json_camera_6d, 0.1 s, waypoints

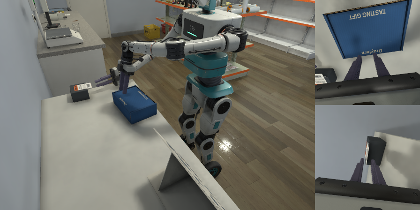R -430 -154 1374, -83 40 -40, 10 79 60, 24. L -208 -91 1155, -20 87 45, 54 48 -69, 40. Base. Camera 1522, -1 -81 -58
{"right": {"position": [-0.430, -0.154, 1.374], "rotation": [-0.555, -0.456, 0.696, 0.099, 0.794, 0.600], "gripper": 0.024}, "left": {"position": [-0.208, -0.091, 1.155], "rotation": [0.817, -0.104, 0.567, 0.541, 0.478, -0.692], "gripper": 0.040}, "base": [0.000, 0.000, 0.000]}

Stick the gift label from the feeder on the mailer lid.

{"right": {"position": [-0.433, -0.153, 1.373], "rotation": [-0.558, -0.457, 0.693, 0.105, 0.789, 0.605], "gripper": 0.024}, "left": {"position": [-0.208, -0.091, 1.155], "rotation": [0.820, -0.107, 0.563, 0.538, 0.480, -0.693], "gripper": 0.040}, "base": [0.000, 0.000, 0.000]}
